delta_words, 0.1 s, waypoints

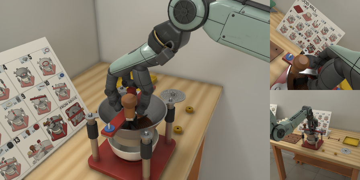R -17 316 474, 0 100 0, -88 0 47, 36, tips 19 30 148, 30 85 150, 8 85 149, -14 49 79. Base. Camera 482, -1 50 87, 100 2 0

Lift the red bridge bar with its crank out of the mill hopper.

R near 1 tipaway 0 close 10t500504500i500494500m500494500r500500500
